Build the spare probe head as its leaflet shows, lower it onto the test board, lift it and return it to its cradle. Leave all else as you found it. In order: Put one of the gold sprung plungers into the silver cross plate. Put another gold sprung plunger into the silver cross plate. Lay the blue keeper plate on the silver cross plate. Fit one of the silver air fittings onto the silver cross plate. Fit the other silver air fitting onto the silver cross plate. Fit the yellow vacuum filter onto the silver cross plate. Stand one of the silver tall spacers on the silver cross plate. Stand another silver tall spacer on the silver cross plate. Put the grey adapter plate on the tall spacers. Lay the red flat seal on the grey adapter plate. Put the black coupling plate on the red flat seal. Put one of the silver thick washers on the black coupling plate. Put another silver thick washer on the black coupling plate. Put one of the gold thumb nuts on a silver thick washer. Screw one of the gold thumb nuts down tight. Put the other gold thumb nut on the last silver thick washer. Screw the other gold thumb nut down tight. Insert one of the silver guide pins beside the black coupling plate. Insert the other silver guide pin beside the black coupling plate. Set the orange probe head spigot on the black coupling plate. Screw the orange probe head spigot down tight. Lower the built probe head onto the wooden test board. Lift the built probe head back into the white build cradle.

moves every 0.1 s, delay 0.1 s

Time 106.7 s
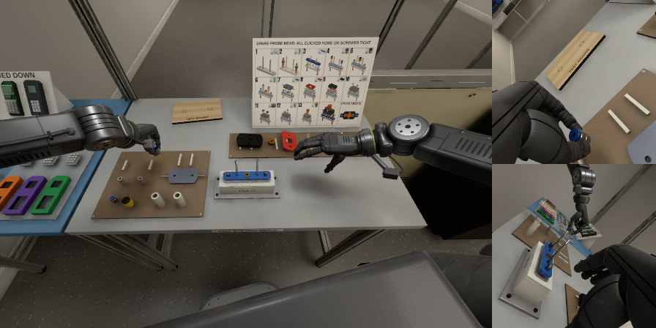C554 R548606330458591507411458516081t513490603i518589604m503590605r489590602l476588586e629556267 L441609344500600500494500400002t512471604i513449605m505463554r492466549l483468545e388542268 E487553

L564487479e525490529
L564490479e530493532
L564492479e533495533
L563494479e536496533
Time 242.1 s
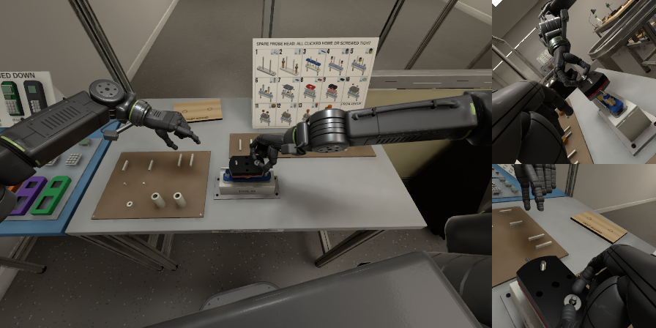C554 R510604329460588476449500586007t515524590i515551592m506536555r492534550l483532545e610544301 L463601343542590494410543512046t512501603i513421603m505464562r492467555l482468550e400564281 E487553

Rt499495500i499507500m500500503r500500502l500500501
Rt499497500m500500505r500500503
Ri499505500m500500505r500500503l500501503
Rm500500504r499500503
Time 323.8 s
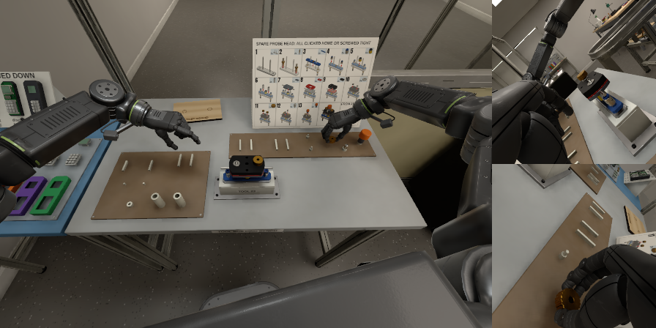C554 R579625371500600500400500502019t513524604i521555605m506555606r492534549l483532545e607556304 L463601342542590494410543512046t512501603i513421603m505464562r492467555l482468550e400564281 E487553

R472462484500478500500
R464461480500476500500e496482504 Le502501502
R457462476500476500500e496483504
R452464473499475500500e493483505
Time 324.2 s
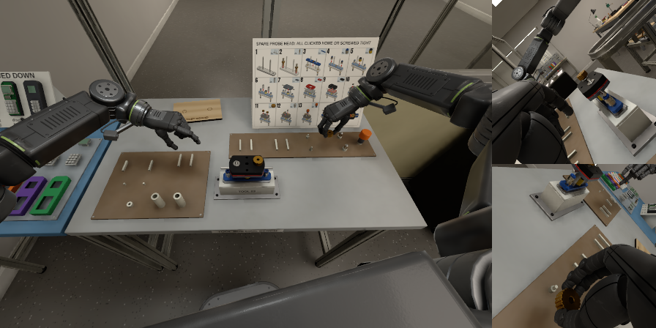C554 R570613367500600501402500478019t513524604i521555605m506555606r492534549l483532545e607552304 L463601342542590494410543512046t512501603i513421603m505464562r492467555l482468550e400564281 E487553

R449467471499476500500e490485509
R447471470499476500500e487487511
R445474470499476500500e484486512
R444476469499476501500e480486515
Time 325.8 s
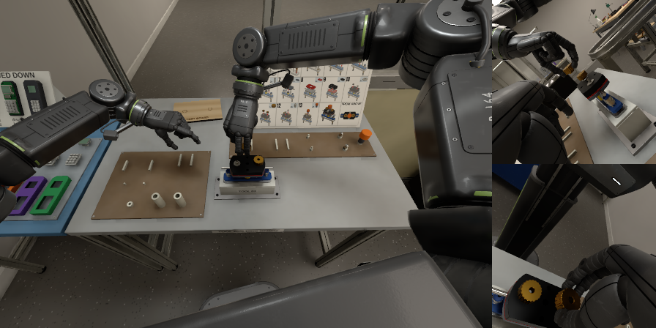C554 R502591331500600500474500404019t513524604i521555605m506555606r492534549l483532545e571529320 L463601342543590494411543512046t512501603i513421603m505464562r492467555l482468550e400564281 E487553

R486512491
R494512495
R499508498
hold
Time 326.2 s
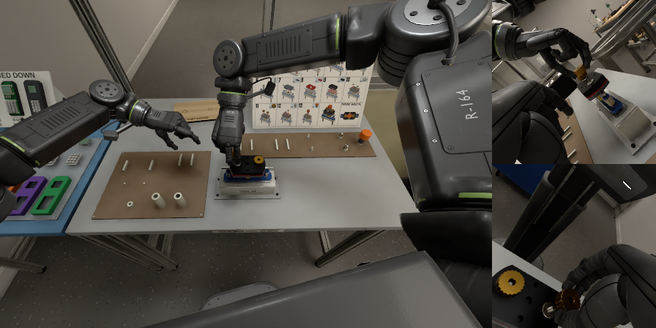C554 R497595328500600500484500401019t513524604i521555605m506555606r492534549l483532545e562528322 L463601342543590494411543512046t512501603i513421603m505464562r492467555l482468550e401564281 E487553

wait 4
R501500499
R502500499
hold
hold
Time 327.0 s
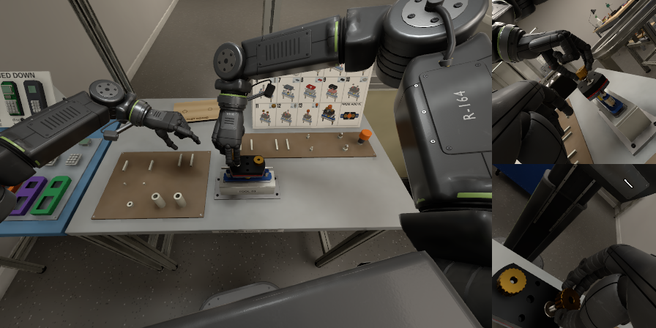C554 R497596328499600500484500401019t513524604i521555605m506555606r492534549l483532545e562529322 L463601342543590494411543512046t512501603i513421603m505464562r492467555l482468550e400564281 E487553

hold
hold
R501502500499500500500
R501505501
R501506501498499500500
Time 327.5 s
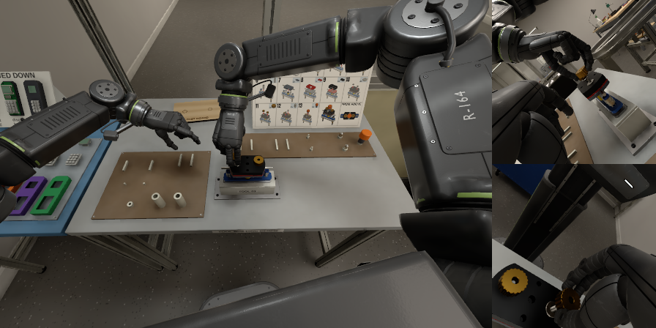C554 R498596328499600500484500401019t513524604i521555605m506555606r492534549l483532545e562529322 L463601342543590494411543512046t512501603i513421603m505464562r492467555l482468550e400565281 E487553

R501505500
R501504499
R501504499500500500500
R501505499
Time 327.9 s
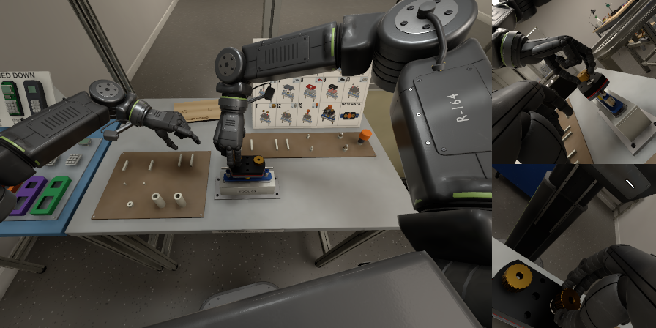C554 R498598328499600498485498401019t513524604i521555605m506555606r492534549l483532545e562531323 L463601342543590494411543512046t512501603i513421603m505464562r492467555l482468550e400564281 E487553

R501505499
hold
hold
hold
R500501499500504500500
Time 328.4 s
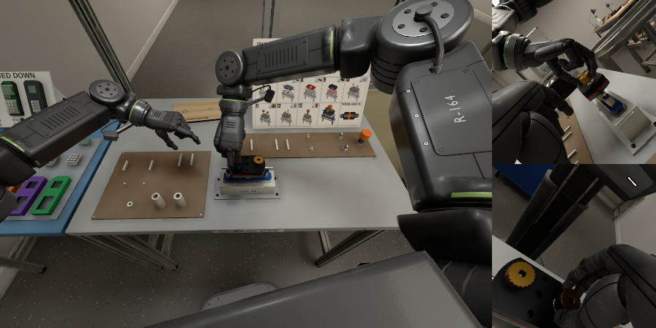C554 R498599328499600498485498401019t513524604i521555605m506555606r492534549l483532545e561532323 L463601342543590494411543512046t512501603i513421603m505464562r492467555l482468550e400565281 E487553

R500501499500509500500e504498499
R501501499500519500500
R501501499500529499500
R501501499500544499500e541512495
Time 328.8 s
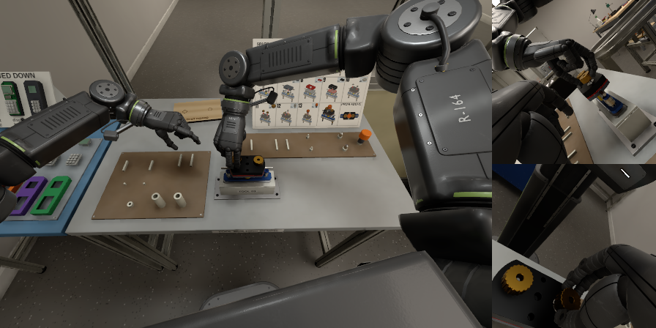C554 R498600328499600498469498405019t513524604i521555605m506555606r492534549l483532545e565531322 L463602342543590494411543512046t512501603i513421603m505464562r492467555l482468550e400565281 E487553

R501501500500556499500e551516492
R501501500500565499500e556513487
R502501500500568500500
R501501500500569500500
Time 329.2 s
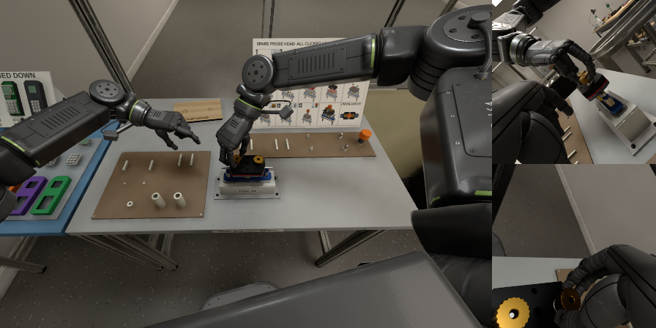C554 R498600329501600499423500436018t513524604i521555605m506555605r492534549l483532545e577534320 L463601343543590494411543512046t512501603i513421603m505464562r492467555l482468550e400564281 E487553

R501500499500567501500e519463479
R501500499500556501500
R500500498499543502500
R501500499500533501500e470446484
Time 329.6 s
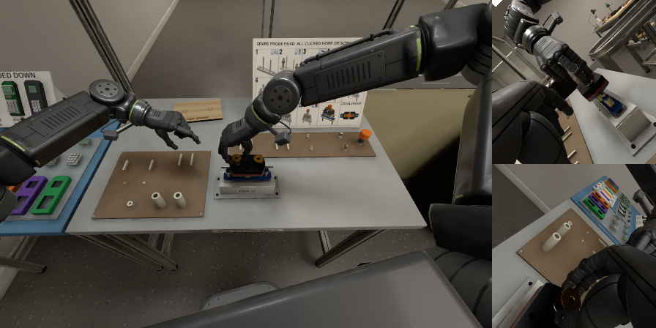C554 R498599329501600499400501501018t513524604i521555605m506555605r492534549l483532545e585524314 L463601343543590494411543512046t512501603i513421603m505464562r492467555l482468550e400565282 E487553

R501501499500528500500e468454486
R501501498499526499500e482476492
R501502495499534499500e511518506
R501501497499548499500e524548518
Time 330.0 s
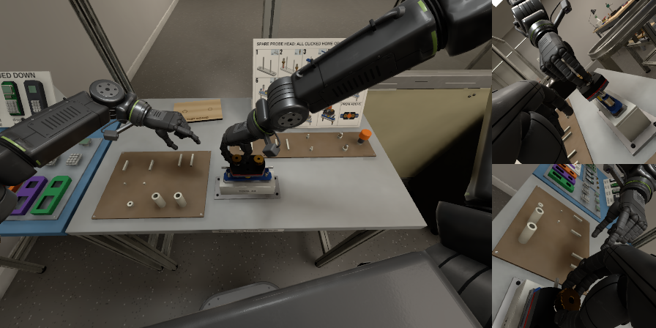C554 R498599329500600498405501532019t513524604i521555605m506555605r492534549l483532545e577509309 L463601343543590494411543512046t512501603i513421603m505464562r492467555l482468550e401564282 E487553

R502500501501562500500
R502500503502569501500l500500501
R501500501502570500500e458508518
R500500499502570500500t502520493i498491497e438487511
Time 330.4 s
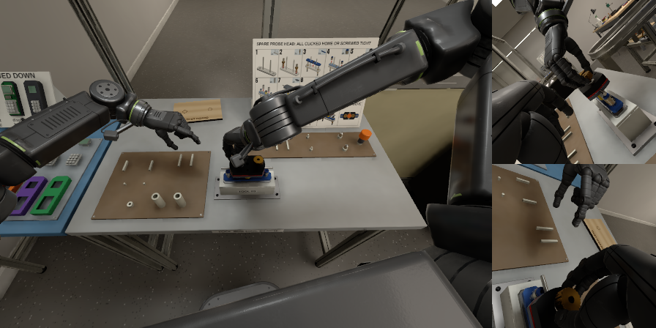C554 R498600328500600497443503582019t513524604i521555605m506555605r492534549l483532545e581521315 L463602343542590494410543512046t512501603i513421603m505464562r492467555l482468550e400565281 E487553

R500500499501570499500e420466499
R501500499501570498500e410454485
R501500499501570498500i498492498e413459478
R501500499501570497500e421470475
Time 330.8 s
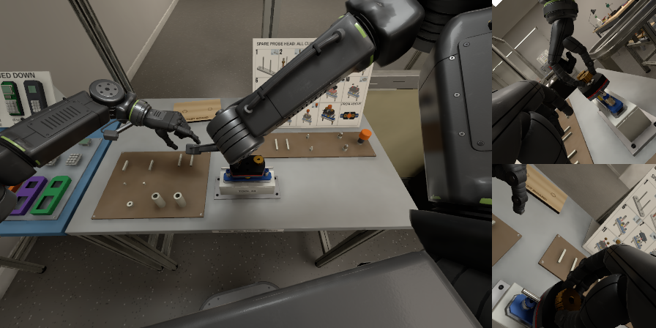C554 R498600328499600497517503599019t512524604i521554605m506555605r492534549l483532546e560514316 L463601343543590494411543512046t512501603i513421603m505464562r492467555l482468550e401565281 E487553

R501500499501570498500e431482476
R501499500501570498500
R501499500501570499500e460507493
R501500499500569499500e465509494
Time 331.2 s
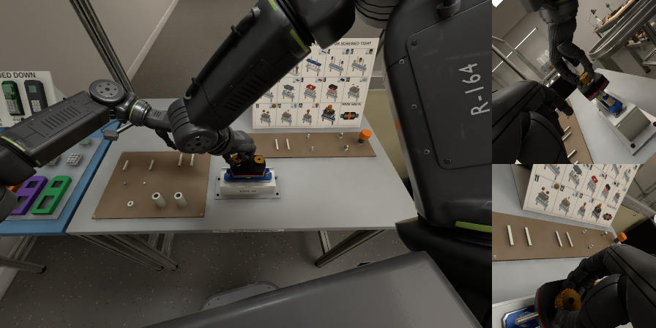C554 R498600329499600499581501559019t512524604i521555605m506555605r492534549l483532546e537506309 L463601343543590494411543512046t512501603i513421603m505464562r492467555l482468550e401565282 E487553

R501500499500562499500e468505490
R501499499500552499500e471503489
R500499499500536500500e479502492
R501499499500520500500
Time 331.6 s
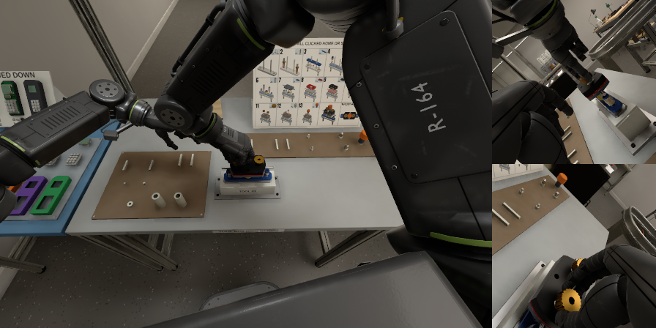C554 R498600328500600499600500496019t512523604i521555605m506555605r492534549l483532546e527507306 L463601342543590494411543512046t512501603i513421603m505464562r492467555l482468550e401564281 E487553

hold
R501500499
hold
hold
hold
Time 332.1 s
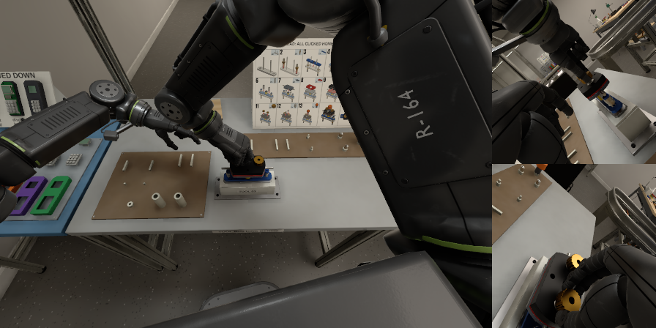C554 R498600328500600499599500484019t512524604i521555605m506555606r492534549l483532546e524508304 L463602342543590494411543512046t512501603i513421603m505464562r492467555l482468550e401565281 E487553

hold
R502500499
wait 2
R502501499501497500500t503519494i499493498m499490496
R502501499502493500500t501509498i499497499m500496498e501503502
R502502499502483499500t500499500i500501500m500501500e506503505
R502501499501472500500e514504509
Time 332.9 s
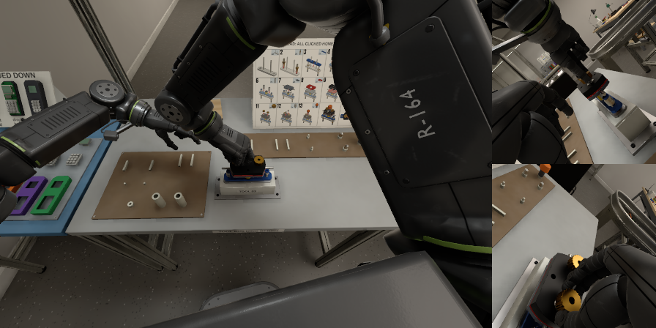C554 R498600328500600500599500489020t512523604i521555605m506555605r492534549l483532546e524507304 L463601343543590494411543512046t512501603i513421603m505464562r492467555l482468550e401564281 E487553

R502501499500456500500t499499500i500502500m500502500e523505514
R501501500500442500500t499499500i500502500m500502500e528500512
R501500499500432500500t500497500i500504500m500504500
R500499499500428500500t500495500i500506500m500506500r500500502l500500501e526484497
